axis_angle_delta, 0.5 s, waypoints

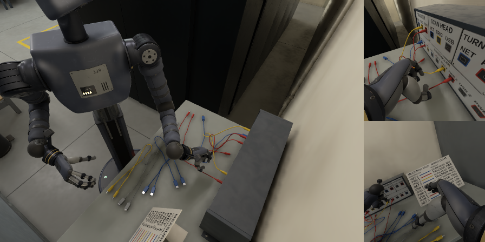R 315 -115 242, 22 86 -46, 97 -14 20, 96, tips 15 -12 123, 21 106 124, 4 106 125, -13 107 122, -28 104 102. L 450 346 118, 44 23 -87, 43 -90 -2, 15, tips 17 -26 106, 17 -68 108, 6 -43 74, -10 -40 65, -21 -39 59. Base. Camera 777 26 979, -56 30 -77, 44 90 3

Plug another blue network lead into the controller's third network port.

right position: 0.0 0.0 0.0; thumb: 0.0 0.0 0.0; index: 0.0 0.0 0.0; middle: 0.0 0.0 0.0; ring: 0.0 0.0 0.0; little: 0.0 0.0 0.0
left position: -4.3 -11.6 -3.0; rotation: 0.07 -0.06 -1.00 19.8; gripper: 1.5; thumb: 0.0 0.0 0.0; index: 0.0 0.0 0.0; middle: 0.0 0.0 0.0; ring: 0.0 0.0 0.1; little: 0.1 0.0 -0.1
base: 0.0 0.0 0.0
